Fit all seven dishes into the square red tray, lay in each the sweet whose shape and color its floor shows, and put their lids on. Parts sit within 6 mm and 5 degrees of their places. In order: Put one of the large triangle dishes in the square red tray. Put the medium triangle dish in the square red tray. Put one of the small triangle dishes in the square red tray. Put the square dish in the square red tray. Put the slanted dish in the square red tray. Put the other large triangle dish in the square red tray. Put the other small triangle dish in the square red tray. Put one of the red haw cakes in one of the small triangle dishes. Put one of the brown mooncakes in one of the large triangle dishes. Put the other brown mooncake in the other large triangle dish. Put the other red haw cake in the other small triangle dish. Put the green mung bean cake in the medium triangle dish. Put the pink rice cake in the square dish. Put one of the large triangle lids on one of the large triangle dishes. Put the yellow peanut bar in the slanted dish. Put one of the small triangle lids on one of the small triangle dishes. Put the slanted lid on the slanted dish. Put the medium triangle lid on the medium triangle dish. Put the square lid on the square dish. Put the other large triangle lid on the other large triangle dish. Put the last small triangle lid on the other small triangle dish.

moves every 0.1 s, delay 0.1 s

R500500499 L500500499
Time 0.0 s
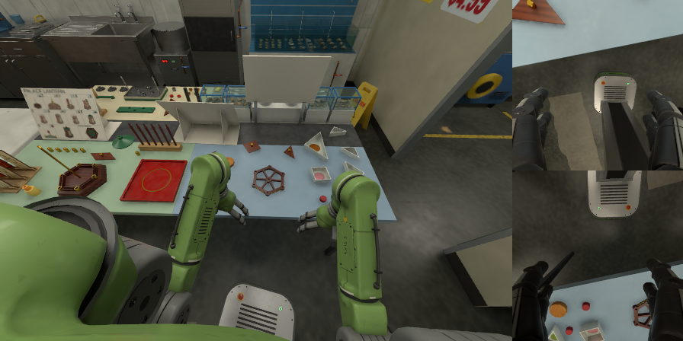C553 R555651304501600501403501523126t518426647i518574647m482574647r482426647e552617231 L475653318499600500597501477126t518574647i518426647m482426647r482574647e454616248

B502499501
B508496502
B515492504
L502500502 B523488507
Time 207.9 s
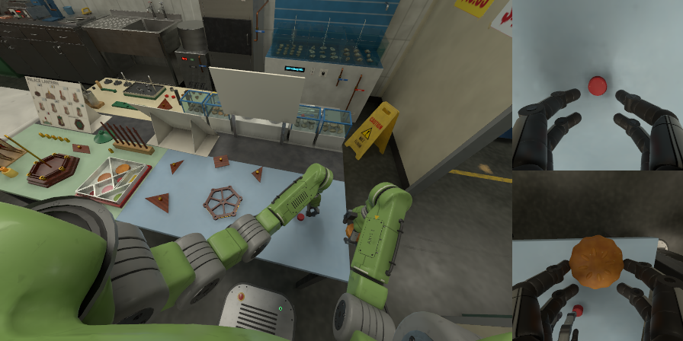C553 R590673308499600501477501403066t519458647i518540647m482535646r482465646e557630242 L552691339501600499403501523046t518531647i518469647m482470646r482531646e495628289

hold
L499503500
L499507500
L500513501
L500516501
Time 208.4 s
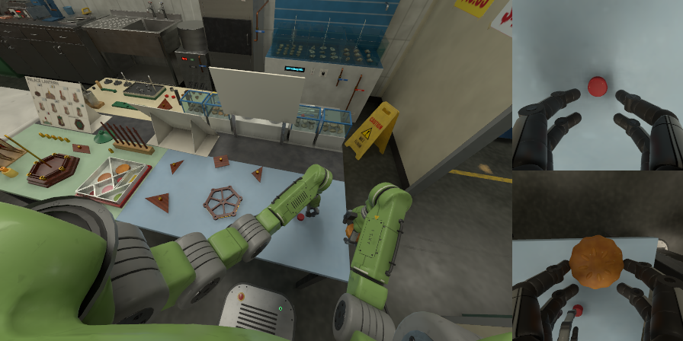C553 R590673308499600501477501403066t519458647i518540647m482535646r482465646e557630242 L553694339501600499403501523046t518531647i518469647m482470646r482531646e496628289

L499516500
L499513499
L498510498
L499505499
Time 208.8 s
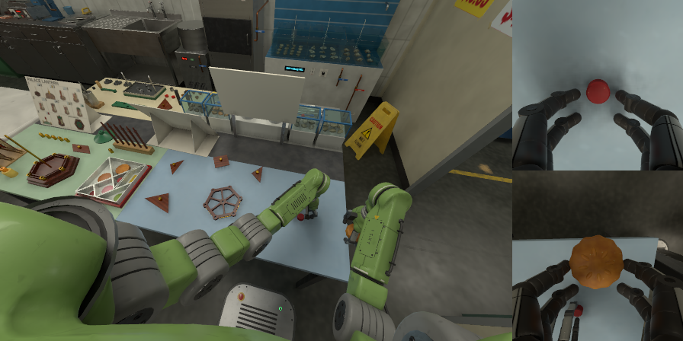C553 R590673308499600501477501403066t519458647i518540647m482535646r482465646e557630242 L553700339501600499403501523046t518531647i518469647m482470646r482531646e496628289

L499502499
hold
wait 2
Lt500494500i500505500m500504500r500495500
hold
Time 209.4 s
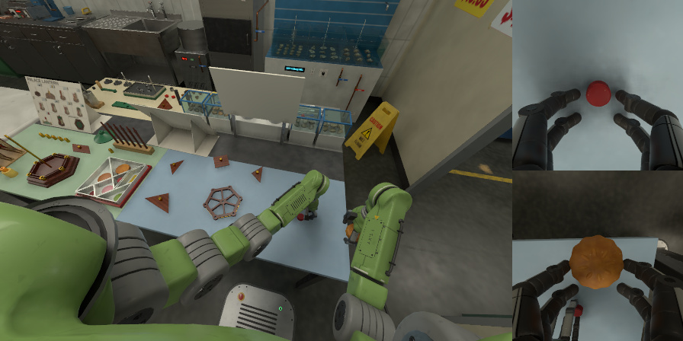C553 R590673308499600501477501403066t519458647i518540647m482535646r482465646e557630242 L553701339501600499403501523046t518531647i518469647m482470646r482531646e496629289

Lt500494500i500505500m500504500
Lt500495500i500505500m500504500r500495500
Li500504500m500504500r500495500
Lm500504500
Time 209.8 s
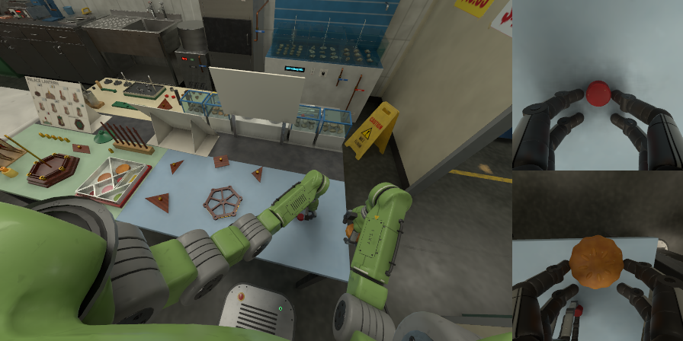C553 R590673308499600501477501403066t519458647i518540647m482535646r482465646e557630242 L553701339501600499403501523034t518524647i518475647m482474646r482526646e496629289

Lt500494498i500507498m500507498r500494498
Lt500490496i500514495m500512496r500488496
Lt500494498i500508498m500505499r500495499
Lt500497499i500505499m500500501r500500501
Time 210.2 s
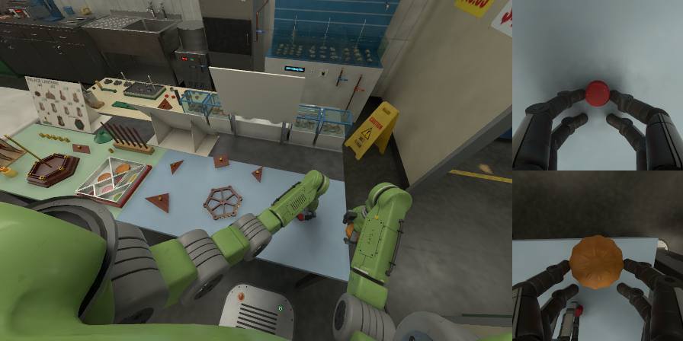C553 R590673308499600501477501403066t519458647i518540647m482535646r482465646e557630242 L553701339501600499403501523027t518520646i518478646m482484644r482516644e496629289

Lm500495502r500505502
Li500504499
hold
L499498500t500498500i500503499m500497500r500502500
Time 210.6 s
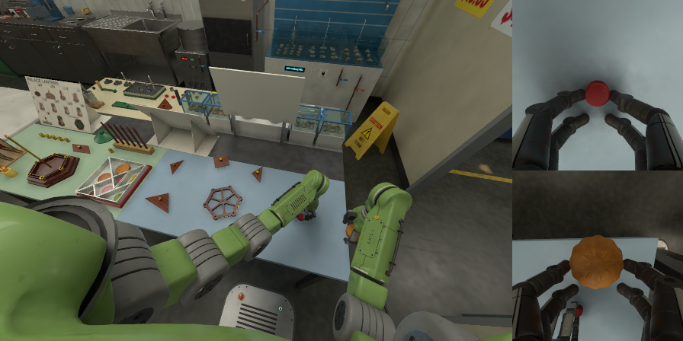C553 R590673308499600501477501403066t519458647i518540647m482535646r482465646e557630242 L553701339501600499403501523028t518521646i518477646m482480646r482519646e496629289

L499495500t500499500i500502499r500503500
L499491499
L499487499i500502500
L498482499t500496499i500505499m500502500r500498500
